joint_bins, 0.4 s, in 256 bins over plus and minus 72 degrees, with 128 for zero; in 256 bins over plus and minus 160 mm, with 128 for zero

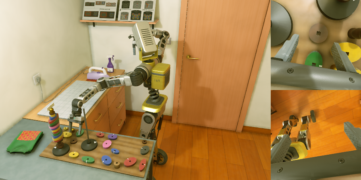R joints 1 118 36 120 -47 103 -136, 273 -297 1256, 0 0 -100, 0 -100 0, 110. L joints 74 -1 95 86 102 62 8, 366 599 923, -3 38 -93, 100 6 -1, 68. Torso joints 481. Base. Camera -535 1504 1894, 37 -80 -47, -91 -41 -2

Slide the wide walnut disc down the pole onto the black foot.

128 128 128 128 128 128 128 255 125 134 130 119 132 125 125 159 128 128 128 128
